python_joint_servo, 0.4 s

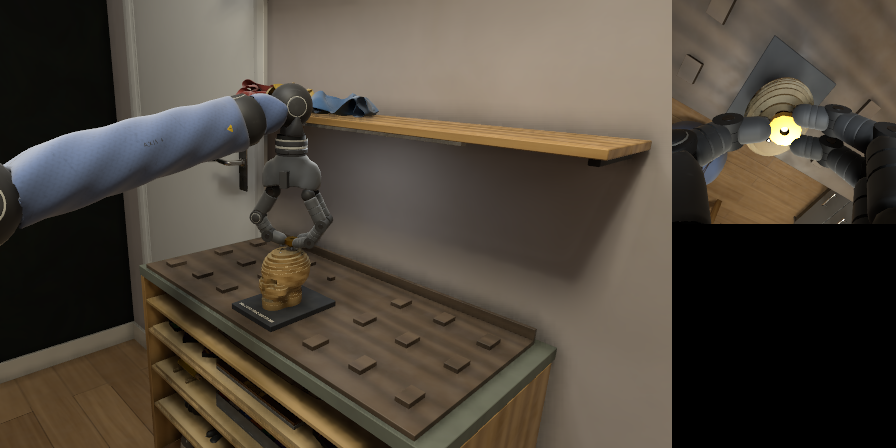R joints 35 12 0 69 33 -107 34, 917 -445 139, 2 -1 -100, 30 -95 1, 17, tips 0 -23 159, 15 17 160, -15 16 159. Torso joints 947. Base. Camera 192 -950 441, 84 47 -28, 50 -86 4
arm.servo_j([0.616, 0.202, 0.001, 1.213, 0.576, -1.859, 0.595])
arm.gripper.move(0.017)
arm.move_thumb(0.000, -0.023, 0.159)
arm.move_index(0.015, 0.017, 0.160)
arm.move_middle(-0.015, 0.016, 0.159)
torso.move(0.947)
base.move(0.000, 0.000, 0.000)

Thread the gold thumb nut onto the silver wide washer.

arm.servo_j([0.659, 0.253, -0.149, 1.136, 0.981, -1.903, 1.231])
arm.gripper.move(0.002)
arm.move_thumb(0.000, -0.018, 0.156)
arm.move_index(0.015, 0.014, 0.159)
arm.move_middle(-0.015, 0.013, 0.158)
